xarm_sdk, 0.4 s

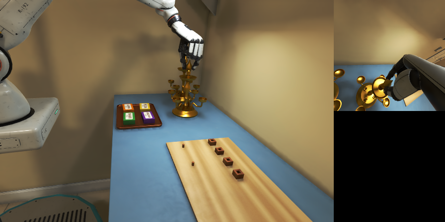R 771 154 247, 0 -1 -100, 71 -71 1, 10, tips 17 44 177, 25 86 178, 9 63 98, -14 59 88, -31 58 80. Base. Camera 393 -678 392, 29 87 -39, 95 -30 5
arm.set_servo_cartesian([771.1, 154.1, 246.9, 179.4, 0.5, 45.1])
arm.set_gripper_position(60)
arm.move_thumb(16.6, 43.8, 177.3)
arm.move_index(25.3, 86.1, 178.3)
arm.move_middle(9.0, 63.4, 98.3)
arm.move_ring(-14.2, 58.8, 88.0)
arm.move_little(-30.6, 57.5, 79.8)
base.move(0.0, 0.0, 0.0)

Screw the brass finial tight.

arm.set_servo_cartesian([771.1, 154.8, 247.4, 179.4, 0.5, 45.0])
arm.set_gripper_position(96)
arm.move_thumb(21.6, 39.6, 176.3)
arm.move_index(21.9, 91.3, 178.2)
arm.move_middle(9.0, 63.3, 97.5)
arm.move_ring(-14.3, 59.2, 87.5)
arm.move_little(-30.3, 57.0, 79.5)
base.move(0.0, 0.1, 0.0)
